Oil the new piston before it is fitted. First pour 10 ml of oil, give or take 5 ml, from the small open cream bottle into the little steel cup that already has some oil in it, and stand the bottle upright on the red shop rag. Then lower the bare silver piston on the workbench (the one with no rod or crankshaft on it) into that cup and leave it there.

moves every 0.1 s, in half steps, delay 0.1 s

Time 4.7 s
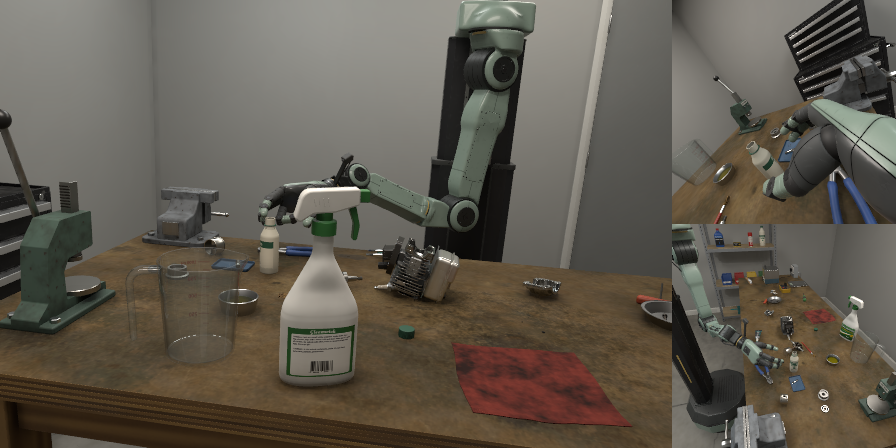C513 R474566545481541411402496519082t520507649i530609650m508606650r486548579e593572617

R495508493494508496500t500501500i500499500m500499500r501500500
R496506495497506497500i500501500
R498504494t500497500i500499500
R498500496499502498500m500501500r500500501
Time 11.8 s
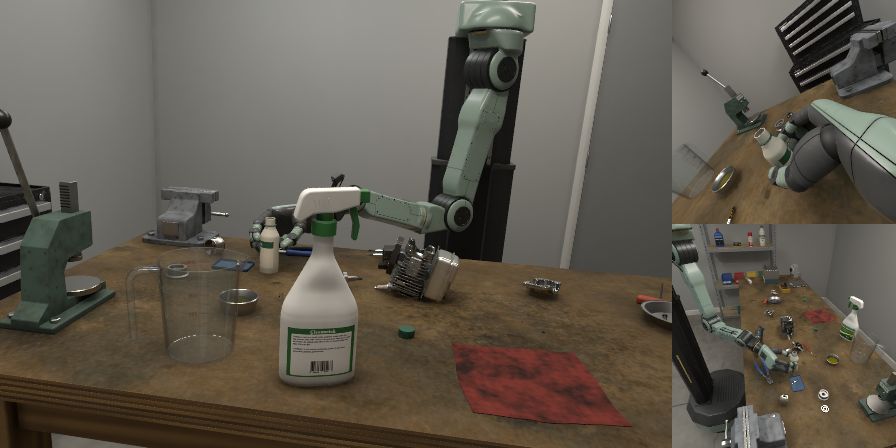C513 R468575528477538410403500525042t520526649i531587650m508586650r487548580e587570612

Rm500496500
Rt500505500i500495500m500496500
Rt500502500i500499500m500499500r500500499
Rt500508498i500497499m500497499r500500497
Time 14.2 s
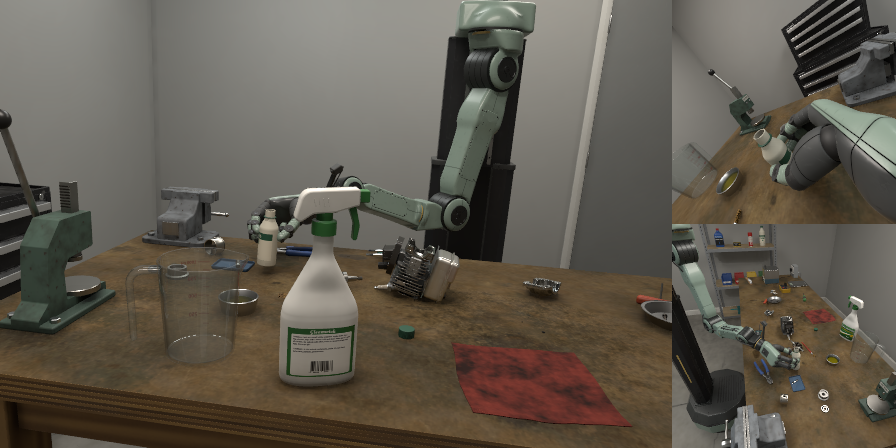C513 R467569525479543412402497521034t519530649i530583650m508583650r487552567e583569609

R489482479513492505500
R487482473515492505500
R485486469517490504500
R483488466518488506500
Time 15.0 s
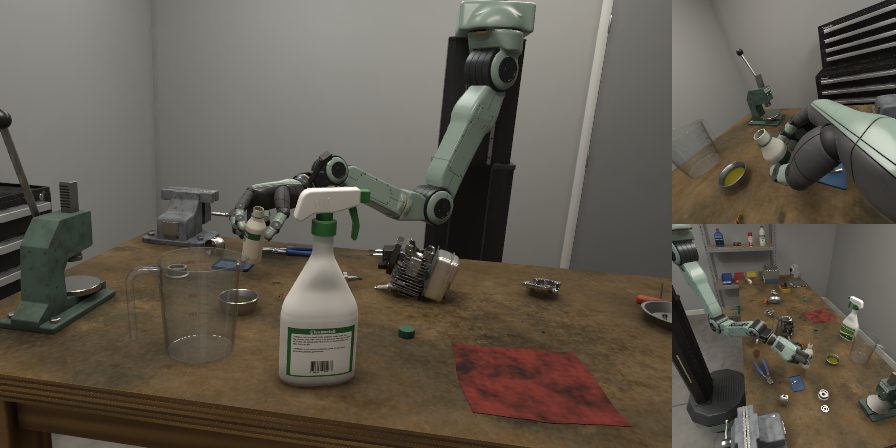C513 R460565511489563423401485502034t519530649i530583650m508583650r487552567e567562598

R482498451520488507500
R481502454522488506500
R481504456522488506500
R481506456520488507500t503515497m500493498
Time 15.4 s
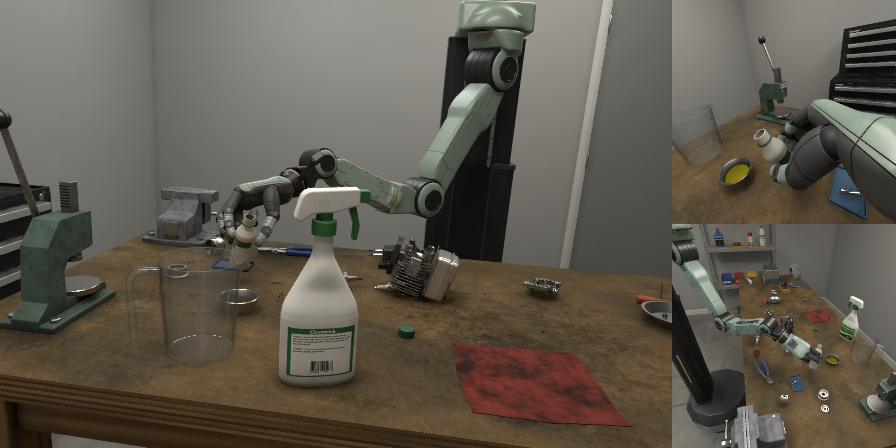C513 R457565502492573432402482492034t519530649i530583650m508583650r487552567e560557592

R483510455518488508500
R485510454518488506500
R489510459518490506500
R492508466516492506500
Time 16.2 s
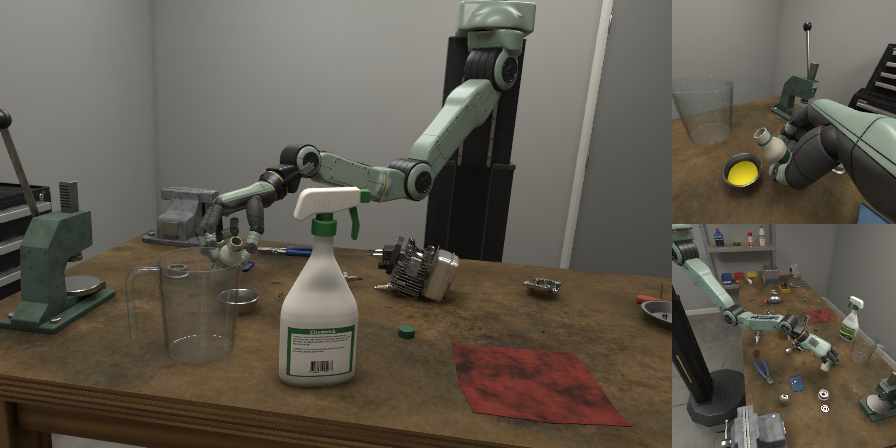C513 R452570486495588452407479471034t521530649i530583650m508582650r487552567e549542577

R501504487505496502500
R501498491503498501500
R501498497503500501500
hold
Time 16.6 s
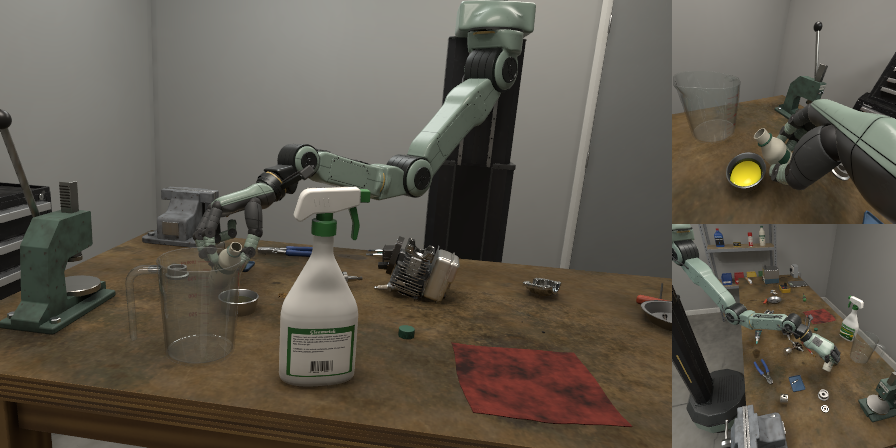C513 R452571484495589455407479468034t520530649i531583650m508582650r487552567e548540575

R500500500
hold
hold
hold
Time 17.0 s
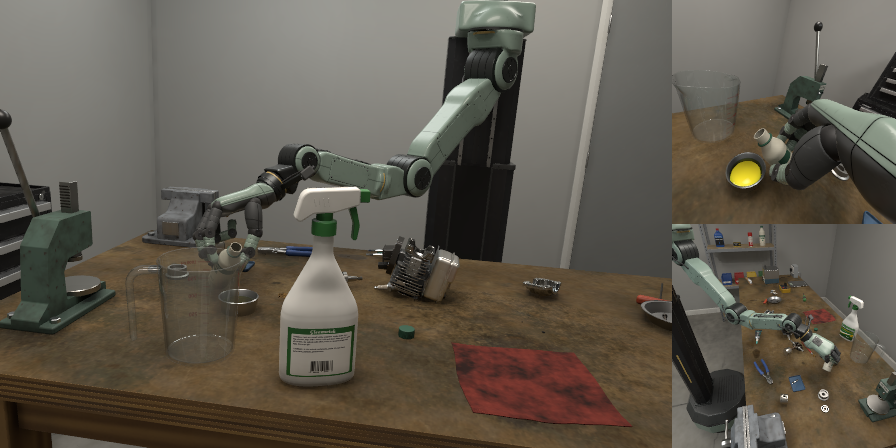C513 R452571484495589455407479469034t520530649i531583650m508582650r487552567e548540575

hold
hold
hold
hold
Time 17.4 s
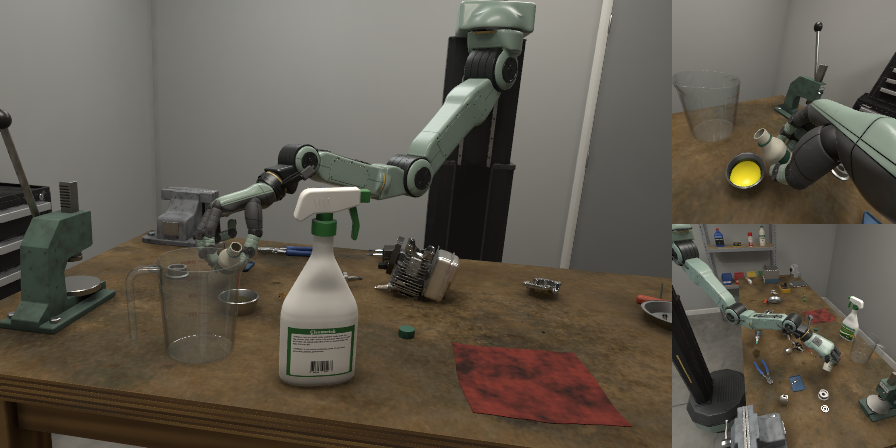C513 R452571484495589455407479469034t520530649i531583650m508582650r487552567e548540575

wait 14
R501496502
R503492501503500503500
R501496502508500503500
R501500502510500504500
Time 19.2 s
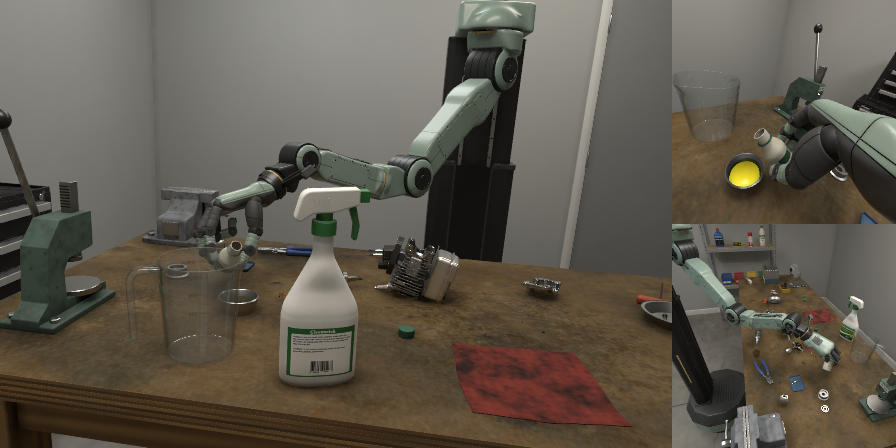C513 R452570484493590458408478468034t520530649i531583650m508582650r487552567e548540575

R500502500512500508500
R502502499515500509500
R502502499515500509500
R500502500515500509500
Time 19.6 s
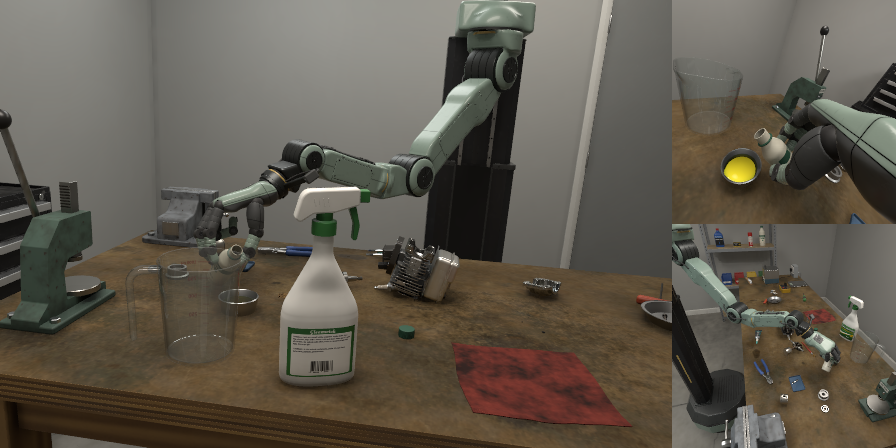C513 R452571484488594467409476466034t520530649i531583650m508582650r487552567e549540573

R500504500515500509500
R500504500515500509500
R502504499515500509500
R503502501512500508500
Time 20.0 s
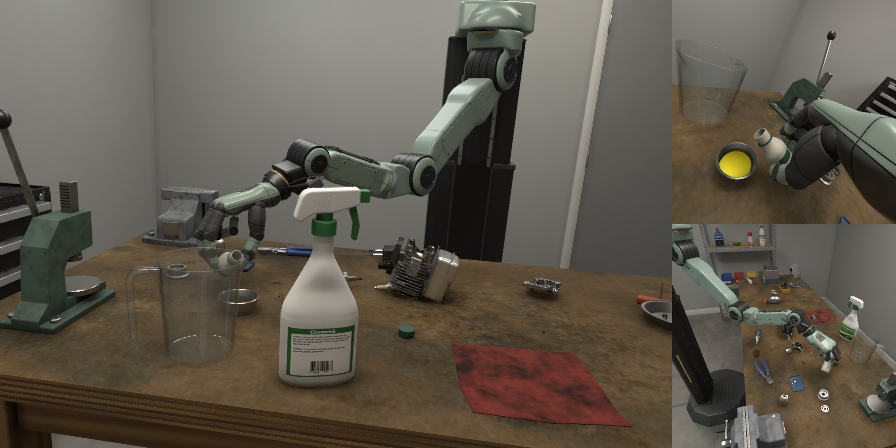C513 R451572485481596477411474463034t520530649i531583650m508582650r487552567e550539570

R503502501509500505500t502515496
R502502499505500502500
R500500500
hold
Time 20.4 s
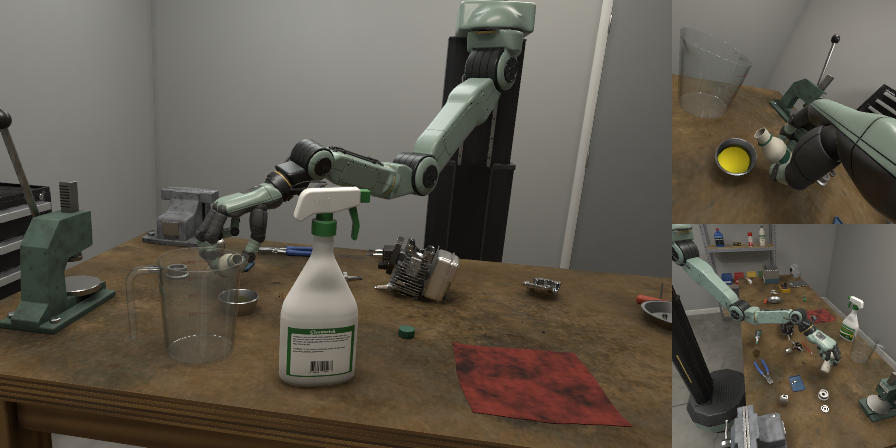C513 R452573485479596482411473462034t521530649i531583650m508582650r487552567e550538569

hold
hold
R502500499501500502500
R502502499503500503500
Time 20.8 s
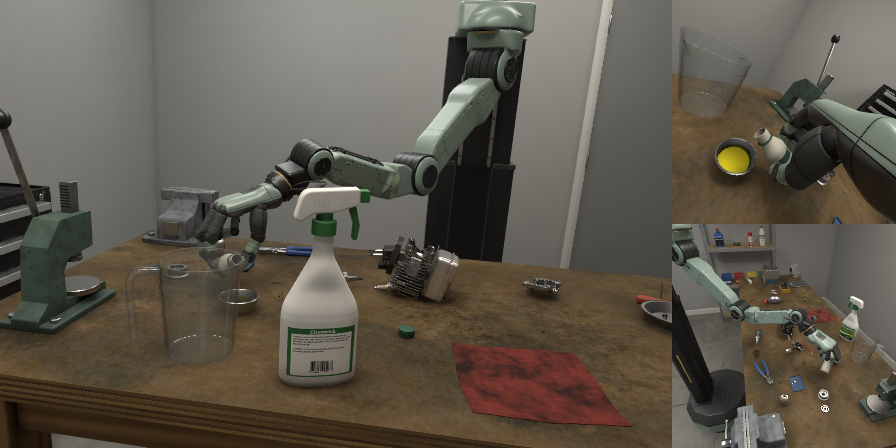C513 R452573485479596482411473462034t521530648i531583650m508582650r487552567e550538569

R501502497506500504500
R501502497508500503500
R502502499509500505500
R502502499509500505500
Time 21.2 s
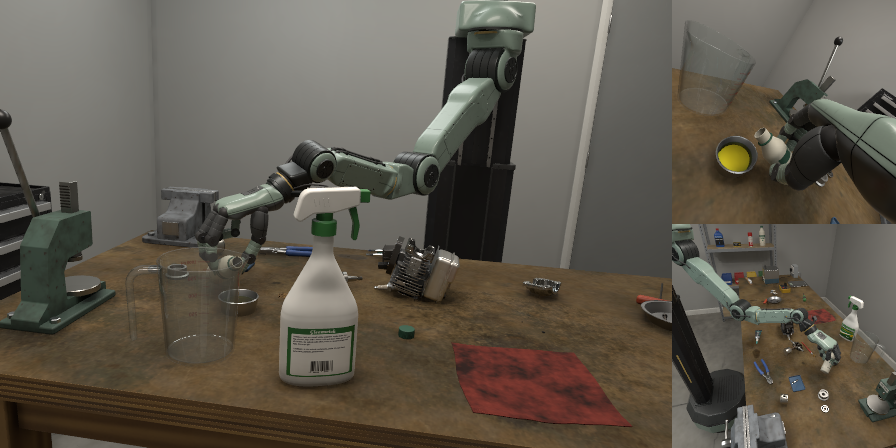C513 R452574485476596487412472460034t521530648i531583650m508582650r487552567e551538568

R502502499506500504500
R502502499503500503500
hold
hold
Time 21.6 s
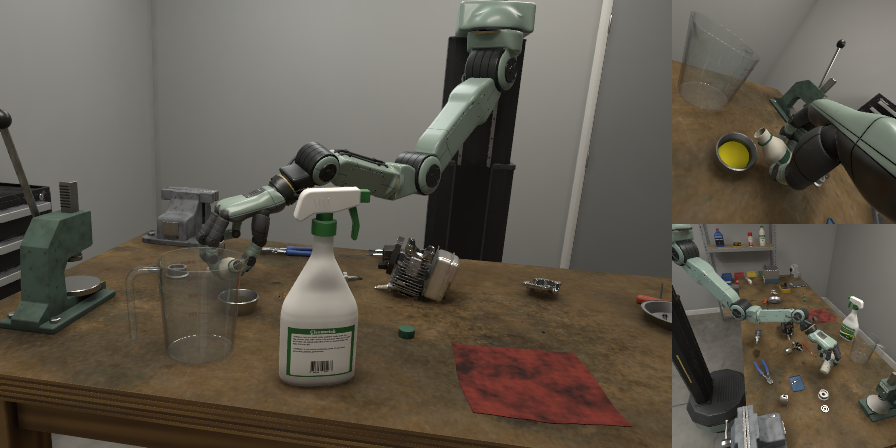C513 R452574485474596490413472459034t521530648i531583650m508582650r487552567e552538567

hold
R500498500503500501500
R500500500505500502500
R501500497506500504500
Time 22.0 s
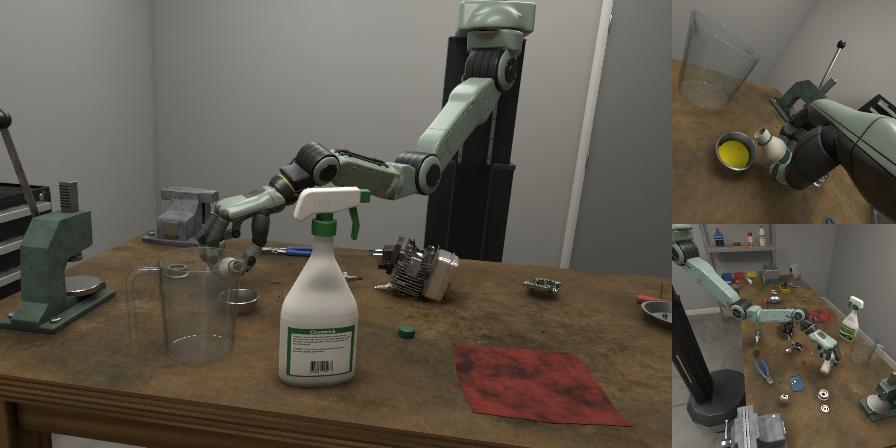C513 R452574485473596492413472459034t521530648i531583650m508582650r487552567e552537567

R501500497506500504500
R499500498506500504500
R500500500
R500498500503500501500
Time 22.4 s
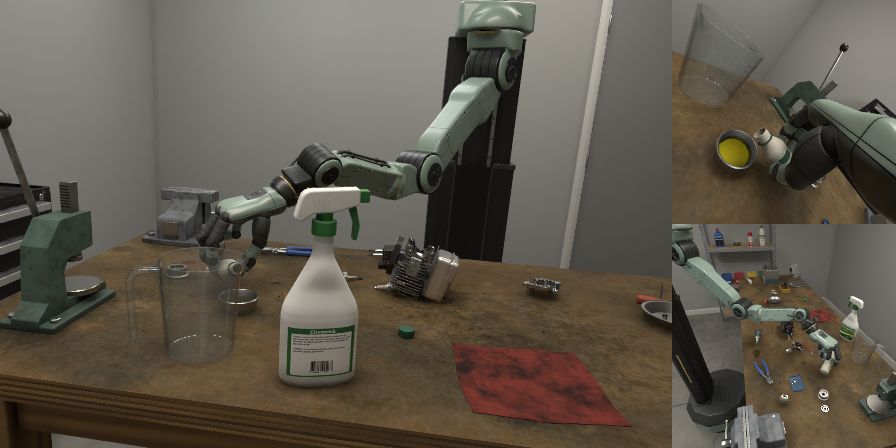C513 R452575485471595495414471458034t521530648i531583650m508582650r487552567e552537566

hold
hold
hold
R503500501501500502500
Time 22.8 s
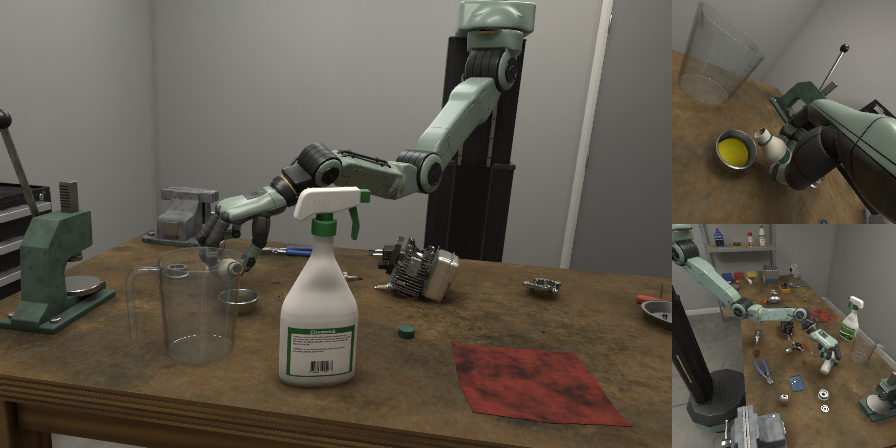C513 R452575485470595496414472458034t521530648i531583650m508582650r487552567e552536565

hold
R502500499503500503500t500514496i499492498m499493497
R501498497506500504500
R501500497506500504500
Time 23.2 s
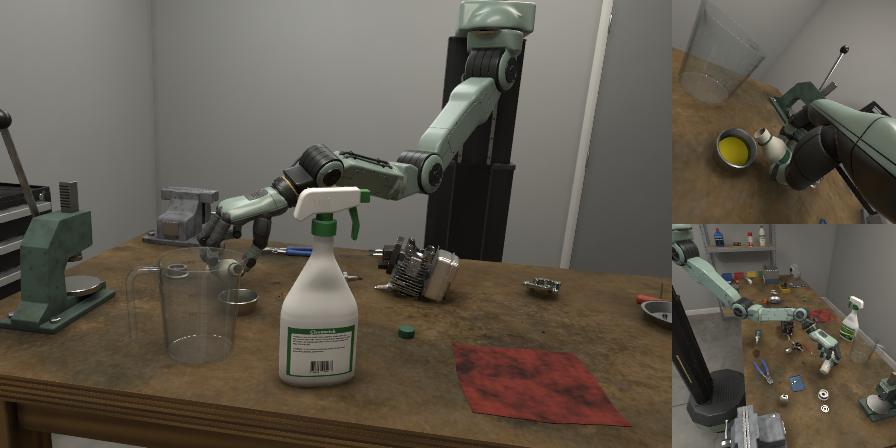C513 R452575485468595499415471457033t520530648i531583650m508582649r487552567e553536565

hold
R501500502503500501500
hold
hold
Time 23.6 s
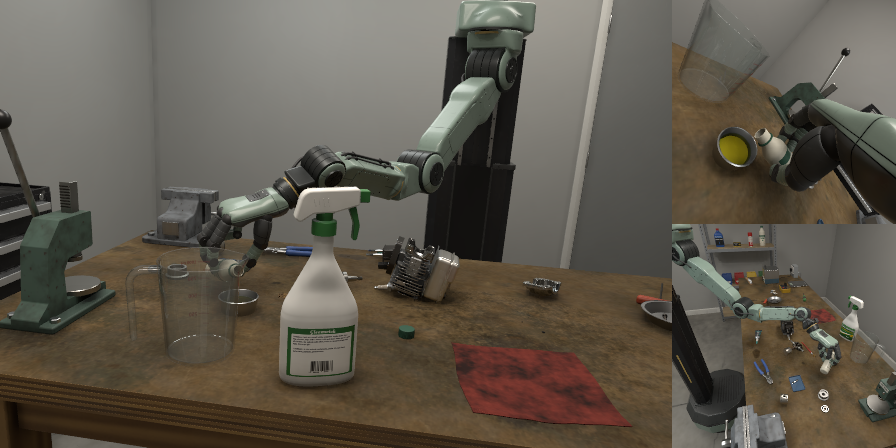C513 R452575485467595501415471456033t520530648i531583650m508582649r487552567e553536564

hold
hold
hold
hold
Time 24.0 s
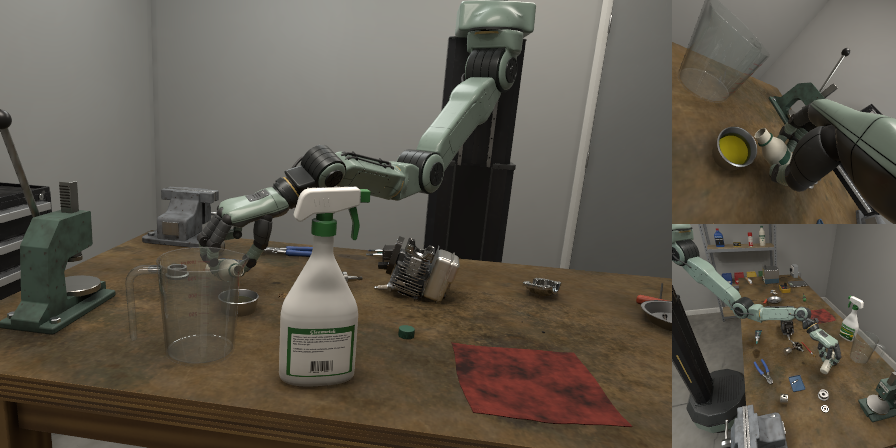C513 R452575485467595501415471456033t520530648i531583650m508582649r487552567e553536564

hold
R500500500
R500500500503500501500
R500500500503500503500
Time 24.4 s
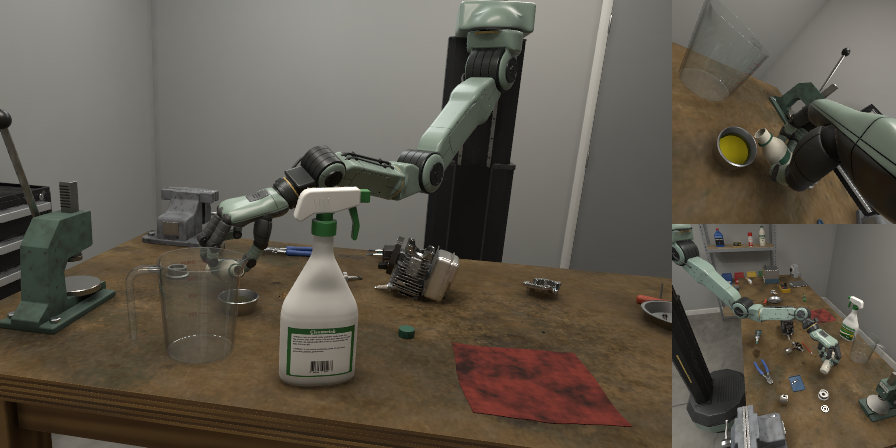C513 R452575485467594501415471456033t520530648i531583650m508582649r487552567e553536564

R499500498505500502500
R500500500505500502500
hold
hold
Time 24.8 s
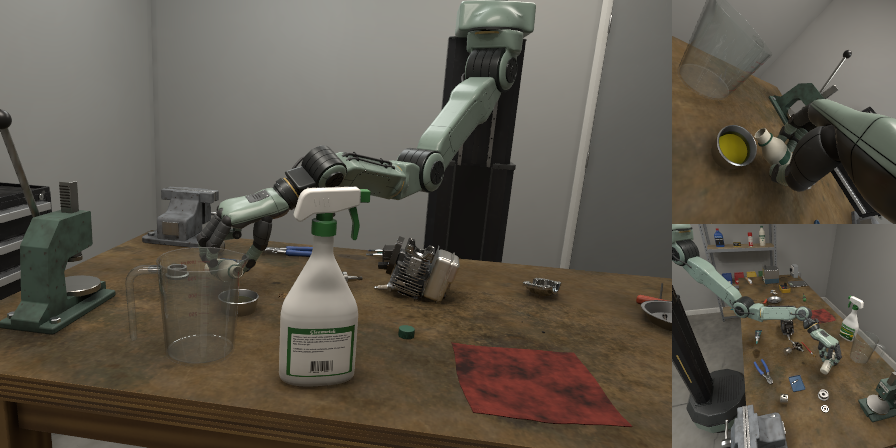C513 R452575485466594504415471455033t520530648i531583650m508582649r487552567e553535563

R500500500
hold
hold
hold
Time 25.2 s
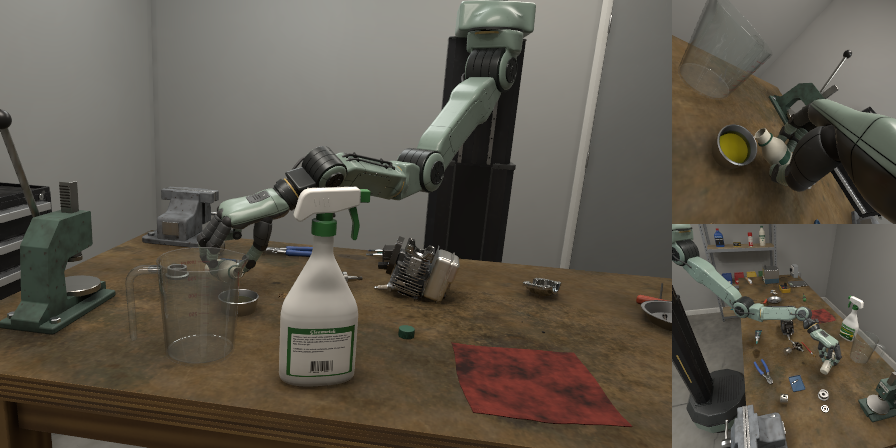C513 R452575485466594504415471455033t520530648i531583650m508582649r487552567e553535563

hold
hold
hold
hold
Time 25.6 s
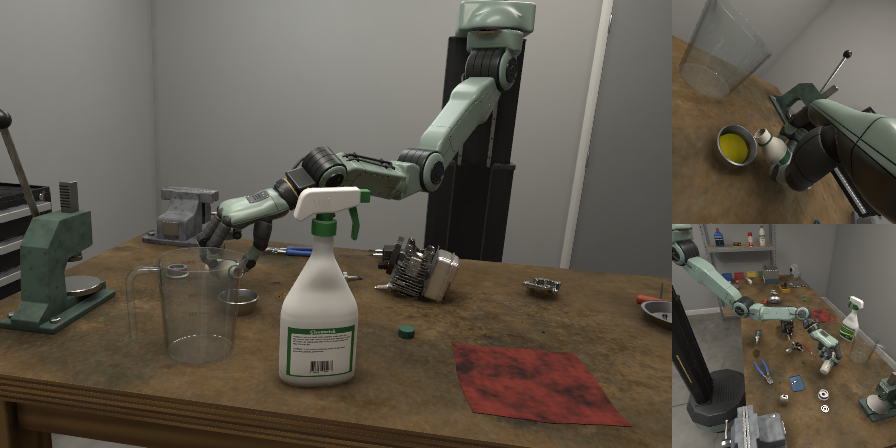C513 R452575485466594504415471455033t520530648i531583650m508582649r487552567e553535563

hold
R502498499503500501500
hold
R502498499503500503500
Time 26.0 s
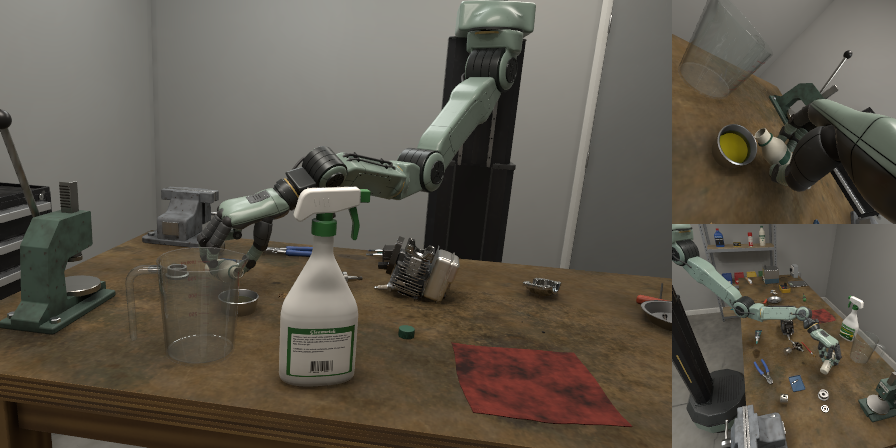C513 R452575485465594505416471455033t520530648i531583650m508582649r487552567e553535563

R502500499503500503500
R501500497503500503500
R501498497t500515497m500495498
hold
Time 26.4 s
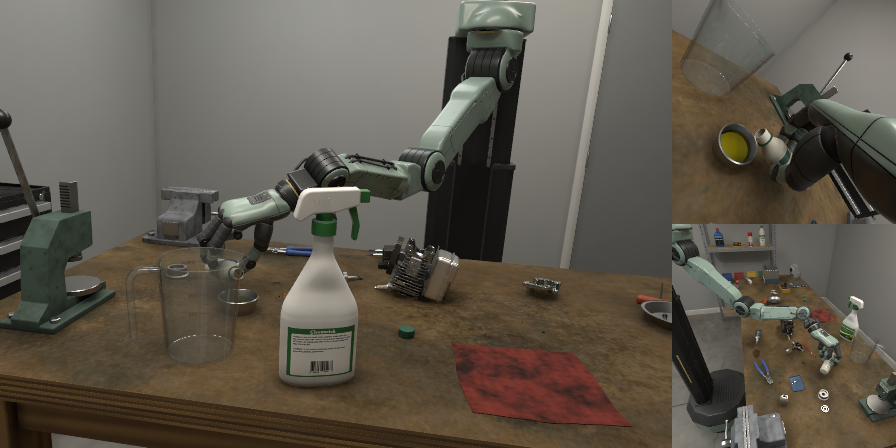C513 R452575484464593507416471454033t520530648i531583650m508582649r487552567e553535562

hold
hold
hold
hold
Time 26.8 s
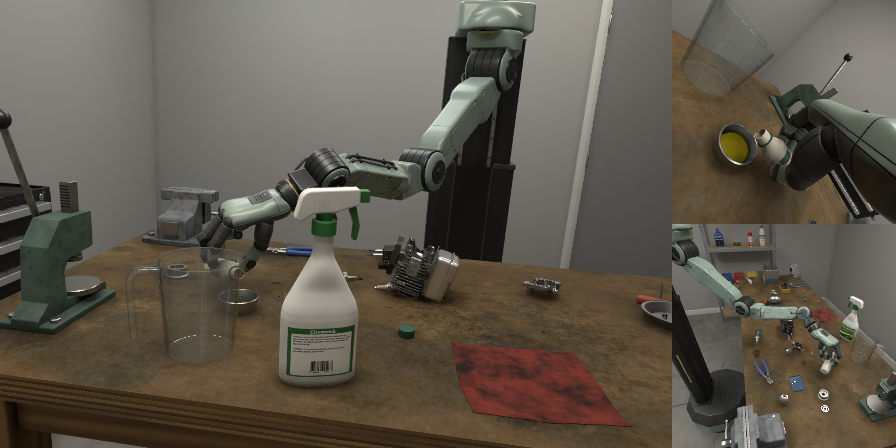C513 R452575484463593507416471454034t519530648i531583650m508582649r487552567e553535562

hold
hold
hold
R500500500503500501500
